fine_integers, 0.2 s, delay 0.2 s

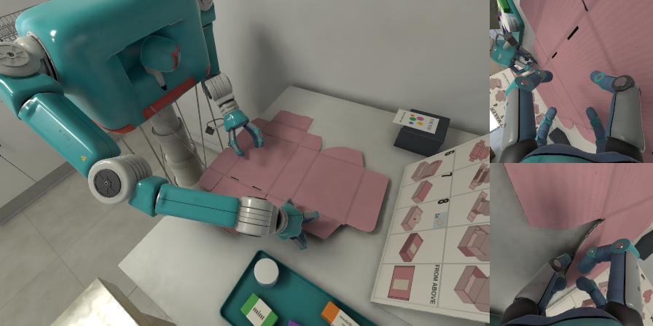R 630 -77 14, 28 53 -80, 63 52 57, 5, tips 0 0 123, 19 0 91, 0 19 91, -19 0 91. L 380 38 69, 67 -28 -69, -74 -33 -58, 75, tips 0 45 123, 44 0 123, 0 -44 123, -44 0 123. Base. Camera 720 -349 605, -45 47 -76, 80 59 -11
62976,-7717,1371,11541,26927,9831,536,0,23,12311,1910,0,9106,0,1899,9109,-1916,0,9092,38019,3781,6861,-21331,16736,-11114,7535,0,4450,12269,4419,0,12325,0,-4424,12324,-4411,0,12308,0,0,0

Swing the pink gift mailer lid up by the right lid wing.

62980,-7715,1384,11542,26931,9828,500,0,12,12369,1947,0,9152,0,1910,9102,-1950,0,9050,38877,4371,6668,-22164,15850,-10769,7344,0,4262,12343,4298,0,12220,0,-4304,12219,-4291,0,12403,-2,0,0
